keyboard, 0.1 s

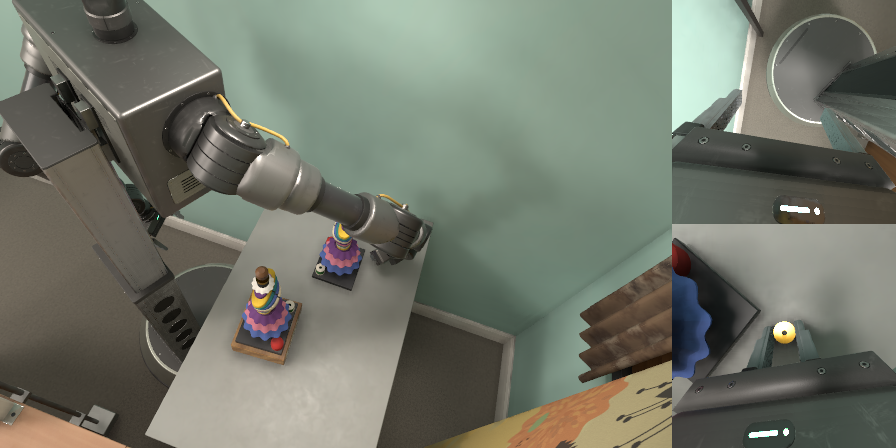R 252 1211 657, -21 93 31, 82 -1 57, 29. L -433 1298 754, 36 93 5, -30 16 -94, 110. Base. Camera 1967, 8 84 53, 100 -9 0

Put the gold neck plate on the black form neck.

R> r10 x5
